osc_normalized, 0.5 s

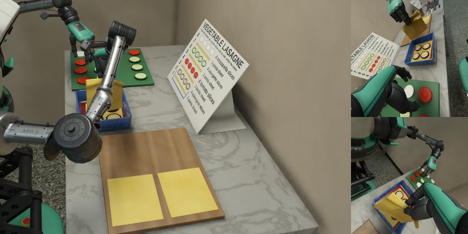R 442 -17 190, 0 0 -100, -29 96 0, 0, tips 14 36 125, 25 45 124, 6 48 126, -10 43 56, -22 42 50. L 399 302 123, 1 -1 -100, -57 82 -1, 61, tips 15 -8 124, 24 -85 125, 6 -85 125, -10 -40 66, -21 -40 59. Base. Camera 317 -1045 771, 28 77 -57, 95 -30 6

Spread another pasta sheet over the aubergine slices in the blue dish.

[-0.018, -0.360, -0.056, 0.007, -0.008, 0.034, 1.00, 0.000, 0.000, 0.000, 0.000, 0.000, 0.000, 0.000, 0.000, 0.000, 0.000, 0.000, 0.000, 0.000, 0.000, 0.000, 0.000, 0.000, 0.000, 0.000, 0.000, 0.000, -0.28, 0.000, 0.000, 0.000, 0.000, 0.000, 0.000, 0.000, 0.000, 0.000, 0.000, 0.000, 0.000, 0.000, 0.000, 0.000, 0.000, 0.000, 0.000]
